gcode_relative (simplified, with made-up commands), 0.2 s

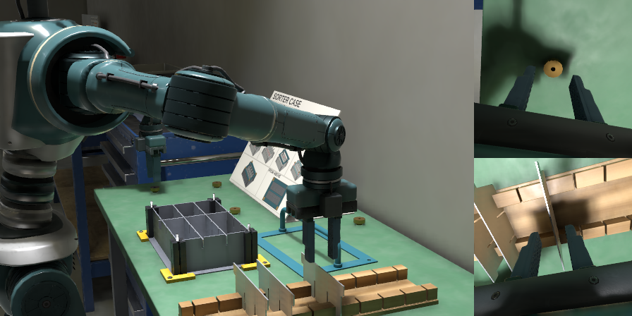R 375 -430 105, 0 0 -100, 99 -17 0, 32. L 408 430 49, 0 0 -100, -7 -100 0, 46. Base. Camera -262 -1315 529, 46 86 -23, 88 -48 -3

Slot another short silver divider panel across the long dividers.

T1 G91 G1 X-0.1 Y0.1 Z-23.2 A-0.4 B-0.2 C0.4 S15.5
